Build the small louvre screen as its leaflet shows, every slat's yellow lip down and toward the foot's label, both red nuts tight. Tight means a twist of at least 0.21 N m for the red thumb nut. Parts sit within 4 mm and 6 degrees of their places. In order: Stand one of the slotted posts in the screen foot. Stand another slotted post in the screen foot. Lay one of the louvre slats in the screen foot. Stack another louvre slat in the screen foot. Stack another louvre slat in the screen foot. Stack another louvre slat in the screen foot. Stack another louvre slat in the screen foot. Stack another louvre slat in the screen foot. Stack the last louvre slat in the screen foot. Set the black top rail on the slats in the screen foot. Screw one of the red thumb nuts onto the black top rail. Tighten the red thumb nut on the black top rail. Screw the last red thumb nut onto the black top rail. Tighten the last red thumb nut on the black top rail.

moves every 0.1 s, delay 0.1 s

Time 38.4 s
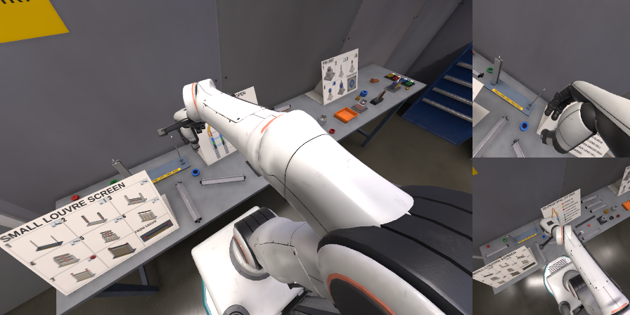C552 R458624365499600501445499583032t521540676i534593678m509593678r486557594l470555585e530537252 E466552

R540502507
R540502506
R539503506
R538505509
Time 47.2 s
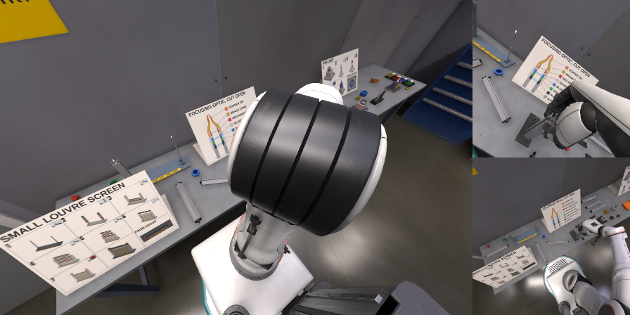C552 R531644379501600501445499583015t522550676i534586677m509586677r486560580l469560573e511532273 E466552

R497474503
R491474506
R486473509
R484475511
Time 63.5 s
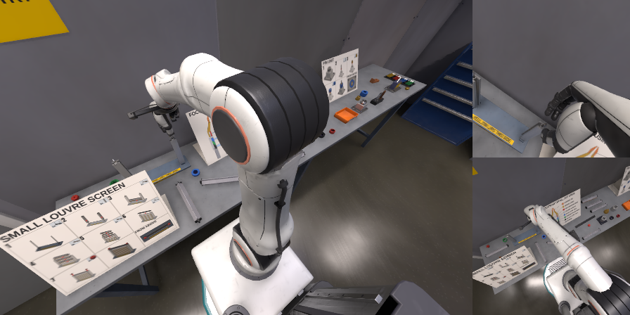C552 R425630389500600501442500582030t521541676i534592678m509592678r486557593l469555585e507532288 E466552

R510495478500485500500
R510497477499483500500
R511499478499483500500
R511500478499483500500
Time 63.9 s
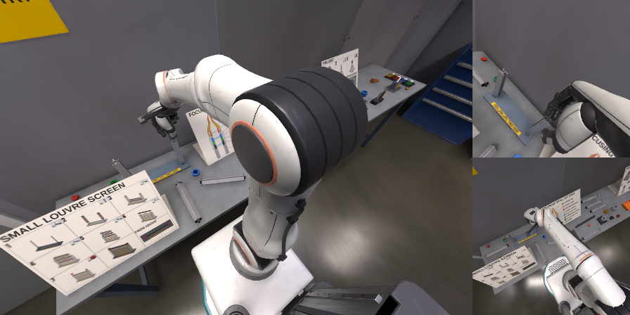C552 R428628380501600501425500566030t521541676i534592678m509592678r486557593l469555585e512531281 E466552

R511503479499483500500
R511506481499484500500
R512512483499484500500
R511516485499483500500
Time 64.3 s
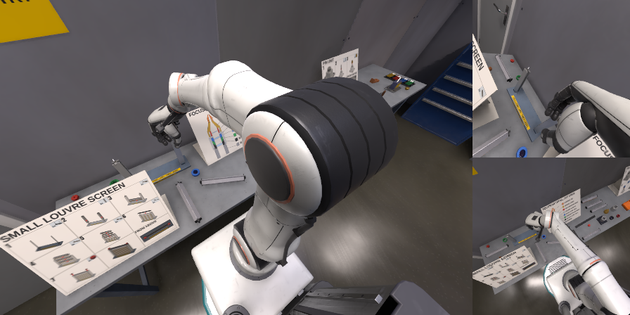C552 R433631370500600502409499542030t521541676i534592678m509592678r486557593l469555585e516531277 E466552

R511517485499483500500
R510516485498483500500
R510515485499483500500
R509517484499483500500
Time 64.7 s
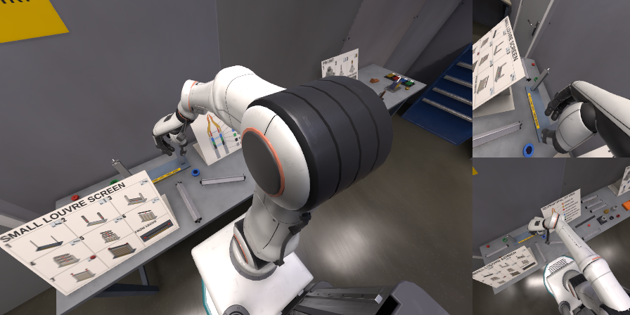C552 R437638363500600502401499516030t521541676i534592678m509592678r486557593l469555585e515531278 E466552

R510517485499484500500
R510516485499484500500
R509516486499483499500
R509518485499483499500
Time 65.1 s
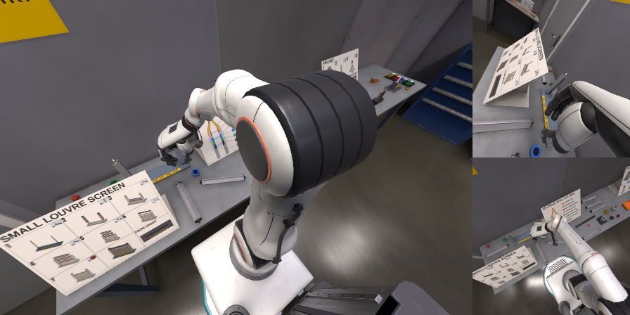C552 R441645357499600502400499490030t521541676i534592678m509592678r486557593l469555585e513531282 E466552

R509518485498484499500
R510518484498484499500
R509521483499485500500
R506524482499488500500
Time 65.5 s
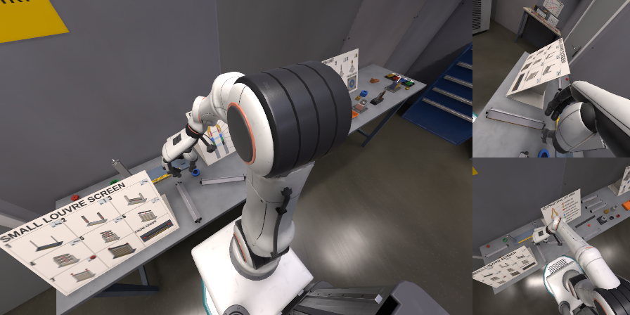C552 R444653349499600501406499466030t521541676i534592678m509592678r486557593l469555585e511532287 E466552

R505526482499489499500
R504527483500489499500
R503528484500489500500
R502529484500490500500
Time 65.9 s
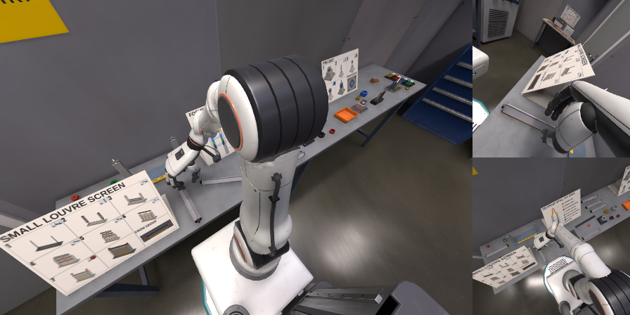C552 R446664342500600501412500452030t521541676i534592678m509592678r486557593l469555585e508533292 E466552

R499526486500493500500
R495523487500495500500
R493517491
R494512494
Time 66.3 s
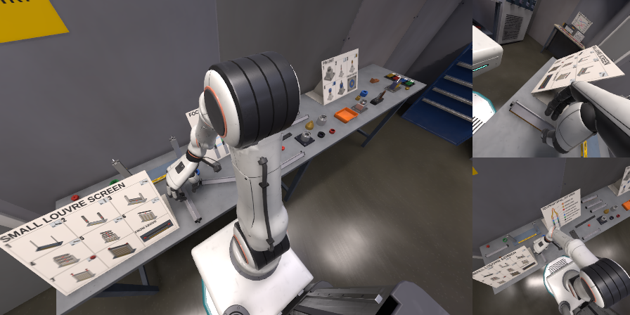C552 R444676336500600501418501443030t521541676i534592678m509592678r486557593l469555585e502535300 E466552

R497508496500500501500
R498504498
R500501499
hold
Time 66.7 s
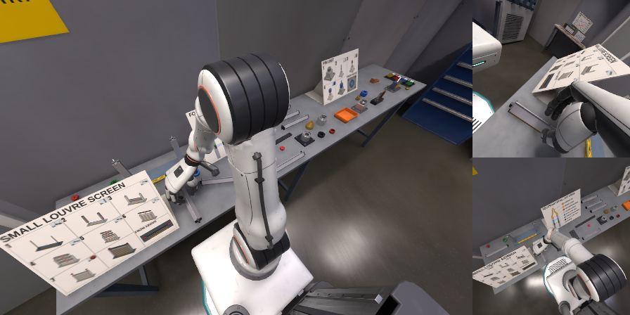C552 R442679335499600501418500443030t521541676i534592678m509592678r486557593l469555585e501536302 E466552

R501500500
hold
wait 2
R500500499t500503500i500496500m500495500
R499500499
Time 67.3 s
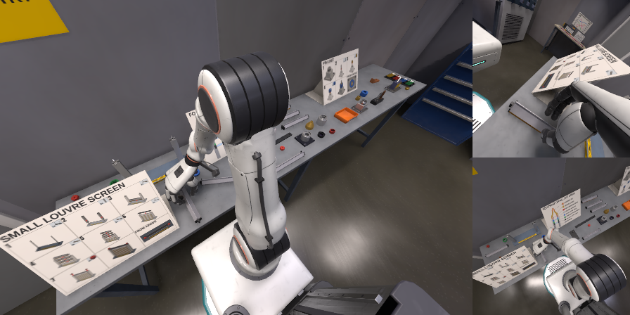C552 R442679335499600501418500443030t521541676i534592678m509592678r486557593l469555585e501536302 E466552

R499502499t500503500i500496500m500495500
R498504499t500503500i500496500m500496500
R498505498i500496500
R497505498t500503500i500497500
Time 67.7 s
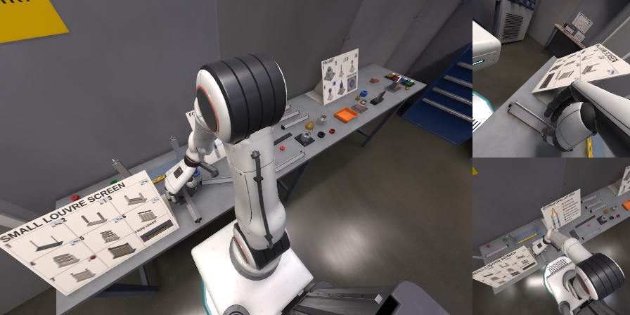C552 R442680335499600501418500443021t521545676i534587678m509586678r486557593l469555585e500536303 E466552

R498504499t500503500
R499504500t500500501m499499500
R500505500t500506499i499496499m499496499r499500498l501500498
R501505499t499500500i500499500m500499500r499500501l501500500
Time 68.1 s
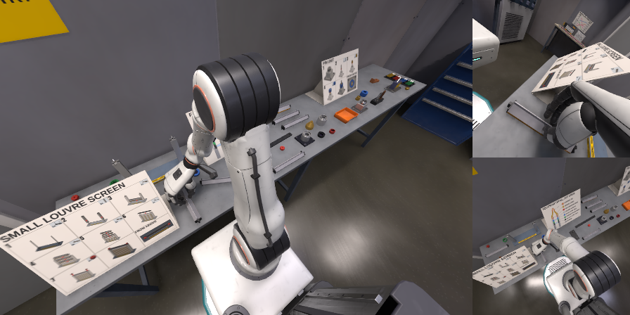C552 R440683334499600501418500443016t522547677i534584678m509584678r486557593l469555585e498537305 E466552

R501503499t500506498i500497499m500498499r500500499l500500499
R501502499t500499501i500502501m500502501r500500501l500500501
Rr500500501
hold
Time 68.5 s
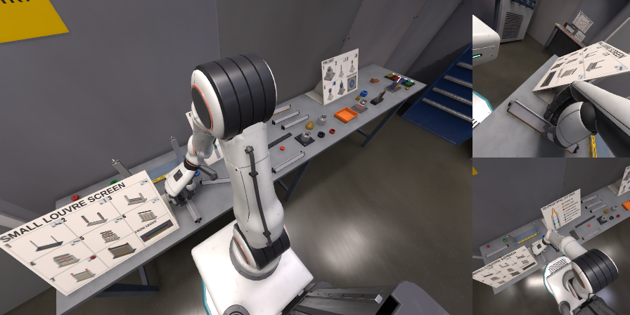C552 R441684334499600501418500443009t521551676i533582677m509582677r486557593l469555584e498537306 E466552

Rt500499500
hold
Rt500504500i500496500m500497500
Rt500505500i500494500m500495500
Rt500505500i500494500m500495500
Rt500505500i500494500m500495500
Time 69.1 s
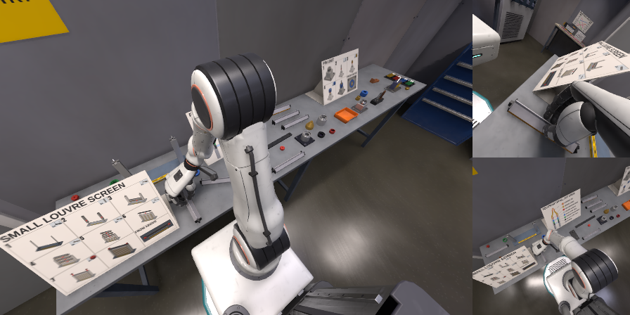C552 R441684334499600501418500443006t521553677i533579678m509580678r486557594l470555585e498537306 E466552

Rt500504500i500495500m500495500
Rt500505500i500498500m500495500
Rt500504498i500496498m500498498
Rt501512495i499493497m500495496r500501496l501501497
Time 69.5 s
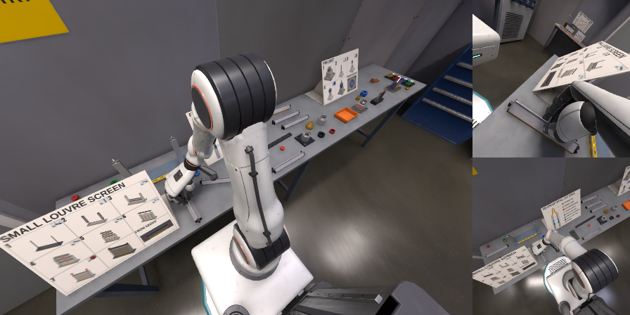C552 R441684334499600501418500443000t521555677i534576679m509576679r486557594l470555585e498537306 E466552

Rt502519492i498490496m499492495r500500496l501501496
Rt502520493r500500496
Rm499492496r500500496l501501496
Rr500500496
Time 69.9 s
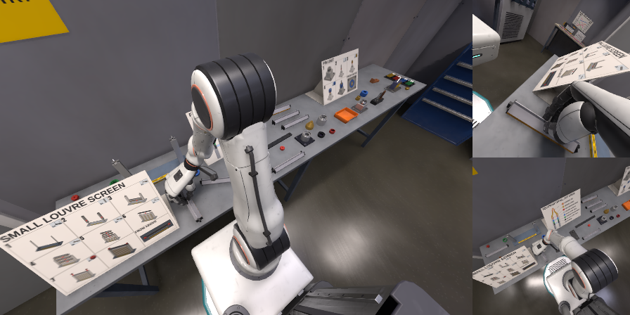C552 R441684334499600501418500443000t521557676i534575678m508576677r486557590l470556581e498537306 E466552

Rt502518493i497490496r500501496l501501497
Rr500501496l500501497
hold
Rr499501496l500501497
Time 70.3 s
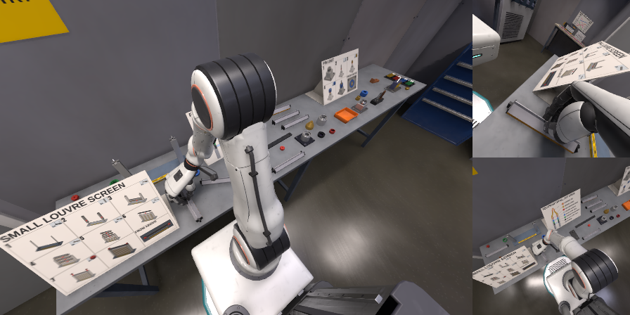C552 R441684334499600501418500443000t521557676i534575678m508576677r486558584l470558576e498537306 E466552

hold
Rr500501497l500501497
Rr500502498
hold
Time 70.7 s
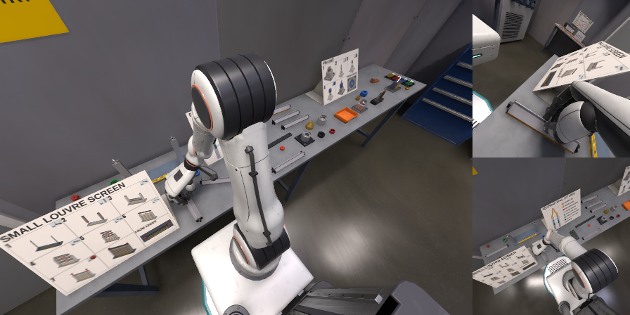C552 R441684334499600501418500443000t521557676i534575678m508576677r486559581l469559573e498537306 E466552

hold
R500500500
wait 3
R500499500
R500498501
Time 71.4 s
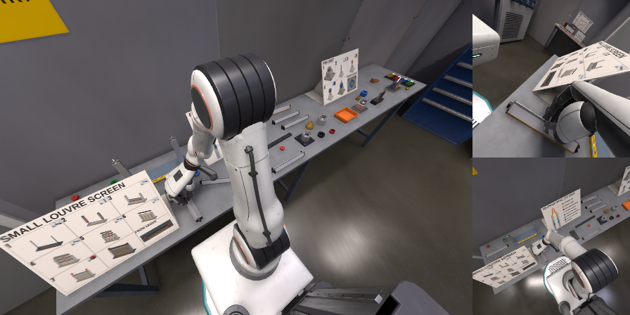C552 R440684334499600501418500443000t521557676i534575678m508576677r486560579l469560572e498537306 E466552

R500495501
R501493500
R502492500
R504491501
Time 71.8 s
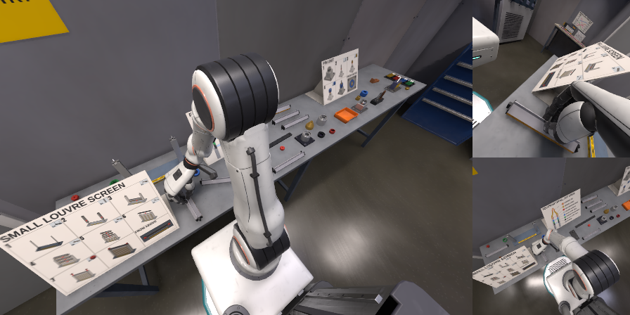C552 R440683334499600501418500443000t521557676i534574678m508576677r486560579l469560572e498537305 E466552

R505490502
R506489503
R506489504
R505490504
